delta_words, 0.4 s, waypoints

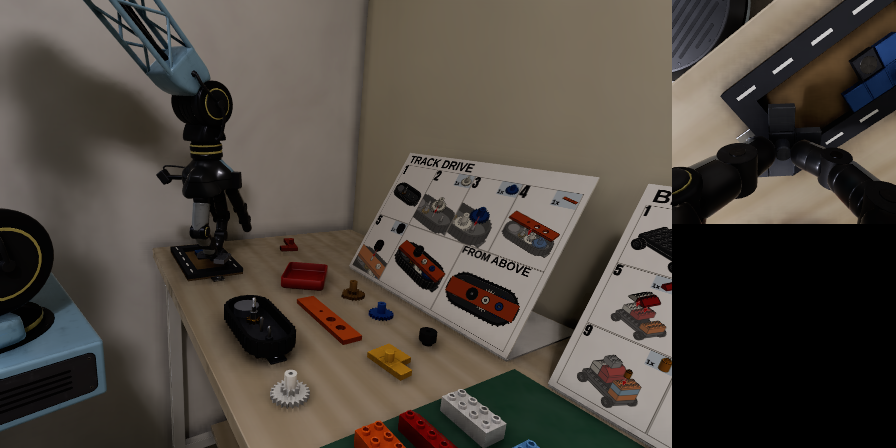R -237 250 799, 4 100 8, 14 -9 99, 10, tips 0 -19 175, 30 113 166, 0 15 177, -30 111 168. Camera 316, 1 24 97, 100 -6 0

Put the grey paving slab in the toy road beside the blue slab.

R left 21 down 4 away 32 ccw 18 tipright 1 close 10t500502500i500500500m500497499r500500500
